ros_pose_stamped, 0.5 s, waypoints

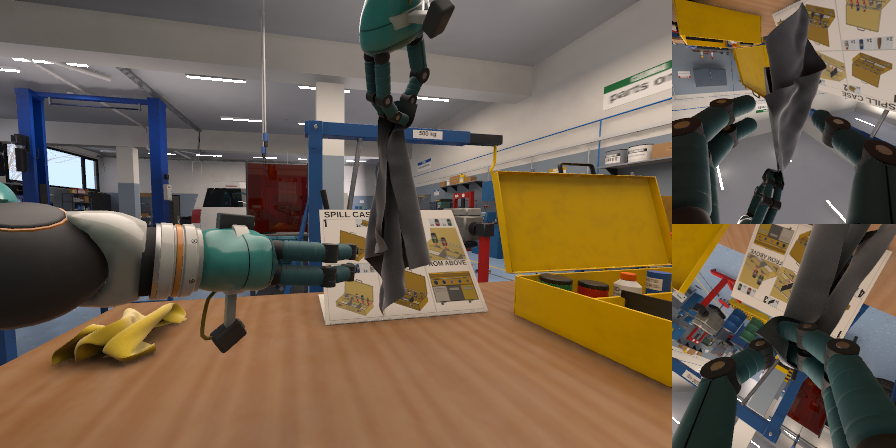R 569 -4 1264, 76 -11 -64, -33 79 -52, 0, tips 0 -7 145, 12 2 146, -12 3 147. L 475 88 1053, 79 -60 -10, 61 79 0, 51, tips 0 34 145, 12 -33 147, -12 -33 147. Base. Head 12 3. Camera 197 19 1109, 98 21 -5, 21 -98 0
right_pose: {position: {x: 0.5690, y: -0.0036, z: 1.2641}, orientation: {x: -0.269, y: 0.865, z: -0.184, w: 0.382}}
right_gripper: {position: 0.0000}
right_thumb: {thumb_x: 0.0000, thumb_y: -0.0069, thumb_z: 0.1454}
right_index: {index_x: 0.0115, index_y: 0.0018, index_z: 0.1464}
right_middle: {middle_x: -0.0115, middle_y: 0.0028, middle_z: 0.1473}
left_pose: {position: {x: 0.4753, y: 0.0880, z: 1.0529}, orientation: {x: 0.239, y: 0.703, z: -0.214, w: 0.635}}
left_gripper: {position: 0.0505}
left_thumb: {thumb_x: 0.0000, thumb_y: 0.0344, thumb_z: 0.1454}
left_index: {index_x: 0.0115, index_y: -0.0334, index_z: 0.1466}
left_middle: {middle_x: -0.0115, middle_y: -0.0331, middle_z: 0.1468}
base: {forward: 0.0000, left: 0.0000, turn_left: 0.000}
head: {pan: 0.209, tilt: 0.053}

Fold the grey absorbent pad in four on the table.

right_pose: {position: {x: 0.5801, y: 0.0087, z: 1.2591}, orientation: {x: -0.163, y: 0.893, z: -0.186, w: 0.375}}
right_thumb: {thumb_x: 0.0000, thumb_y: 0.0092, thumb_z: 0.1371}
right_index: {index_x: 0.0115, index_y: -0.0109, index_z: 0.1402}
right_middle: {middle_x: -0.0115, middle_y: -0.0106, middle_z: 0.1407}
left_pose: {position: {x: 0.4801, y: 0.0854, z: 1.0543}, orientation: {x: 0.198, y: 0.708, z: -0.179, w: 0.654}}
left_gripper: {position: 0.0507}
left_thumb: {thumb_x: 0.0000, thumb_y: 0.0346, thumb_z: 0.1455}
left_index: {index_x: 0.0115, index_y: -0.0333, index_z: 0.1466}
left_middle: {middle_x: -0.0115, middle_y: -0.0327, middle_z: 0.1469}
head: {pan: 0.208, tilt: 0.055}
